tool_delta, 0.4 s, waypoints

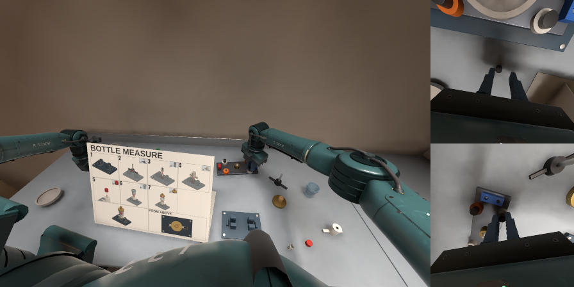R 166 526 435, 1 100 0, 54 0 -84, 15. L -501 527 395, -1 100 0, 99 1 -12, 32. Base. Head 15 41. Camera 569, 0 66 76, 100 0 0

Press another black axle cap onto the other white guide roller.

R500501502500500500493 L501500501500500500500 B500500500
